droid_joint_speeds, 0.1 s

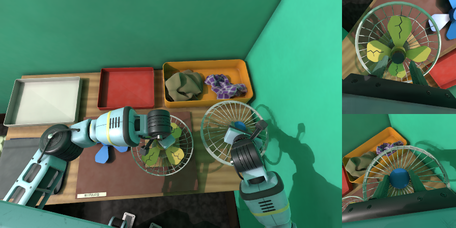R joints 97 44 -61 96 -133 77 48, 674 -275 1047, 70 -2 -72, -4 -100 0, 50. L joints 107 7 -76 75 -100 101 -143, 538 -3 986, 1 0 -100, 49 87 0, 56. Torso joints 436. Base. Camera 375 -83 1729, 35 10 -93, 34 -94 3

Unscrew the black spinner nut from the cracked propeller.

[-0.01, 0.04, 0.02, -0.07, 0.02, -0.07, -0.08, 0.65, 0.03, -0.15, -0.04, -0.21, 0.02, 0.01, -0.35, 0.49, 0.000, 0.000, 0.000, 0.00]
